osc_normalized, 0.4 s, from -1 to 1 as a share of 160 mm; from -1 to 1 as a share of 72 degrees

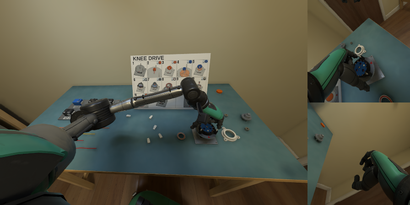R 455 -438 132, 61 -34 -71, 79 23 57, 22, tips 17 21 107, 17 73 108, 6 44 75, -10 40 66, -22 39 59. L 453 -69 58, 1 0 -100, -33 94 -1, 69, tips 15 12 123, 15 -101 125, 7 -43 75, -10 -40 66, -21 -39 60. Base. Head 22 36. Camera 136 33 450, 67 30 -68, 37 -93 -5

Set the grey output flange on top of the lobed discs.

[0.340, 0.372, -0.071, -0.028, 0.155, 0.121, 0.54, 0.000, 0.000, 0.000, 0.000, 0.000, 0.000, 0.000, 0.000, 0.000, 0.000, 0.000, 0.000, 0.000, 0.000, 0.000, 0.131, 0.106, 0.252, 0.005, -0.015, 0.000, -0.45, 0.000, 0.000, 0.000, 0.000, 0.000, 0.000, 0.000, 0.000, 0.000, 0.000, 0.000, 0.000, 0.000, 0.000, 0.000, 0.000, 0.000, 0.000, 0.000, 0.000]
